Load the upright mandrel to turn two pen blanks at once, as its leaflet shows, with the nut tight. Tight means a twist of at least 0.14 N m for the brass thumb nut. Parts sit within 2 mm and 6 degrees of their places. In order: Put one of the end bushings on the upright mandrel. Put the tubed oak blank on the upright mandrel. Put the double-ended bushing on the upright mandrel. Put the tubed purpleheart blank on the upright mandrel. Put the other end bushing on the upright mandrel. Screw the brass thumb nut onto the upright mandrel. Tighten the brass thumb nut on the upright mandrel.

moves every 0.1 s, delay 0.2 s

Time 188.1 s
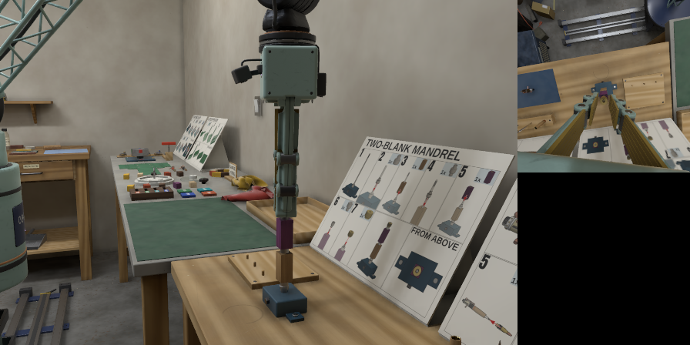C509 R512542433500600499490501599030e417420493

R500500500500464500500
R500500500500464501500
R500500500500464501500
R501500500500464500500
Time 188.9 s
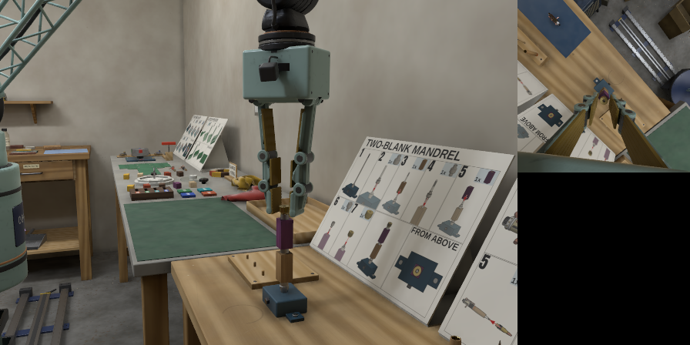C509 R512541433500600499409501541030e417419494

R500500500500464500500
R500500500501465500500
R500500499501465500500
R500501500500464501500
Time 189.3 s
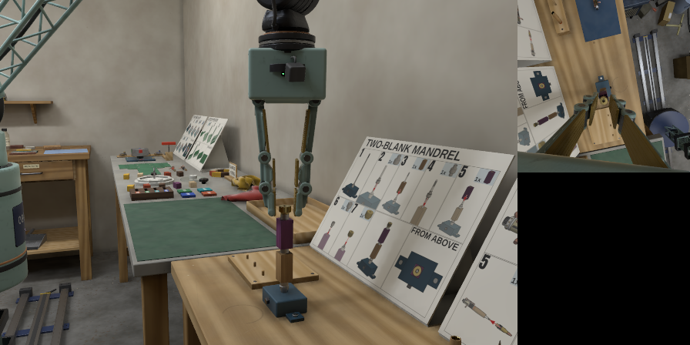C509 R512541433500600499401500489030e417420493

R500499500500464500500
R501499501500465500500
R500500500500465500500
R500501500500464500500
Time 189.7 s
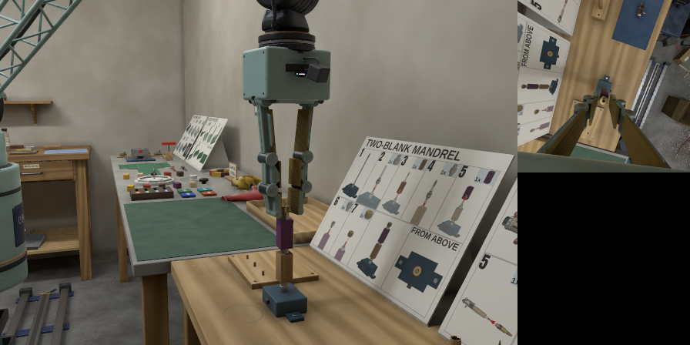C509 R512542434500600500416500446030e417420493

R500500500500464500500
R500500500500465501500
R500500500500465501500
R500500500500464500500
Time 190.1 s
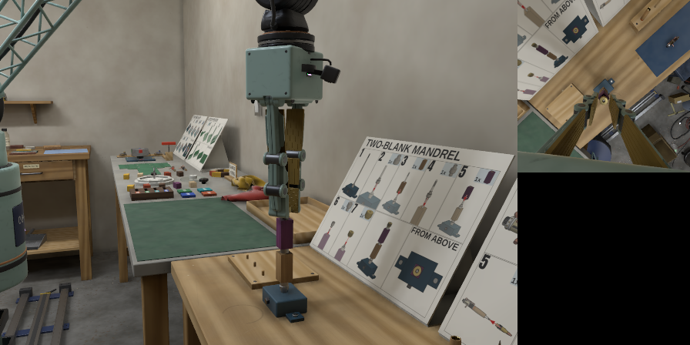C509 R512542433500600500454500411030e417420493

R500499500500473500500
R500499500500488500500
hold
hold
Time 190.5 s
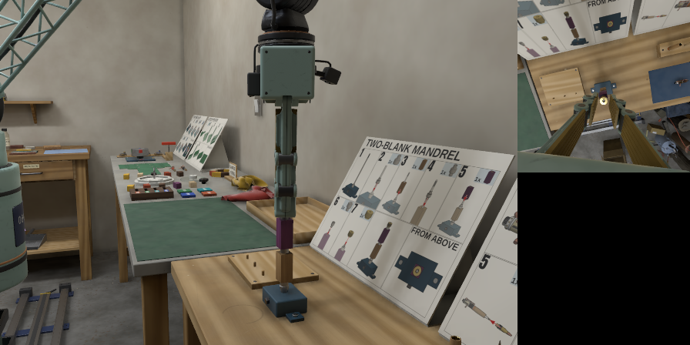C509 R512541434500600500503500400030e417420493

hold
R500500500500500500471
hold
hold
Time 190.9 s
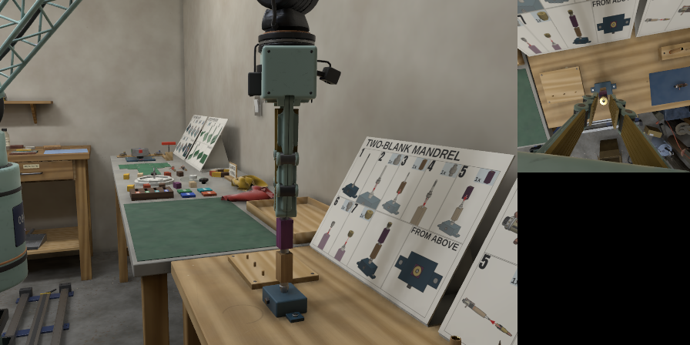C509 R512541434500600500503500400030e417420493

hold
hold
hold
hold
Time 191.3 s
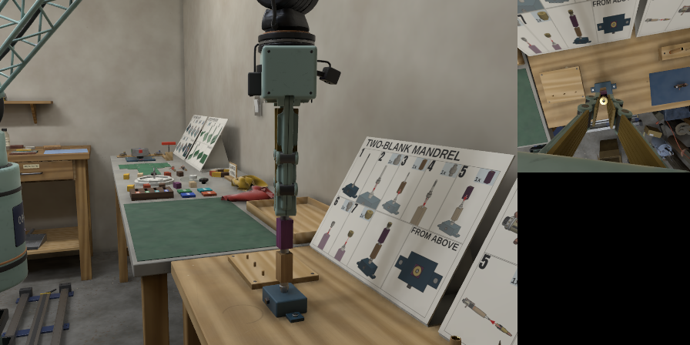C509 R512541434500600500503500400018e417420493

hold
R500500500
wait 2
R500500500500502500500
R500500500500507500500
R500500500500513500500
R500500500500515500500
R500500500500516500500
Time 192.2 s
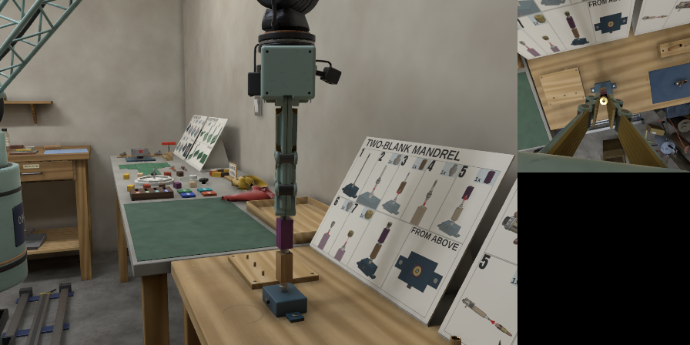C509 R512541434500600500493500400018e417420493

R500500500500516500500
R500500500500516500500
R500500500500516500500
R500500500500516500500
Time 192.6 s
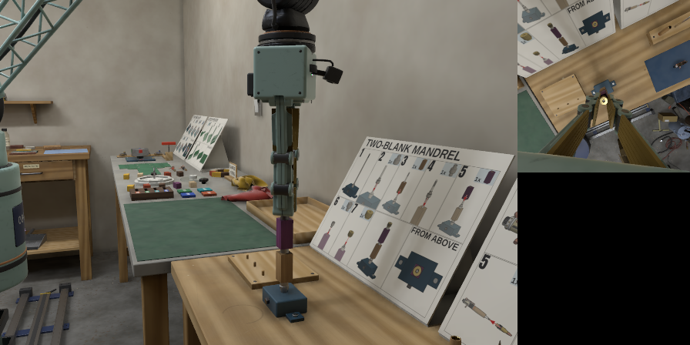C509 R512541434500600500473500404018e417420493

R500500500500515500500
R500500500499515500500
R500500500499515500500
R500500500500516500500
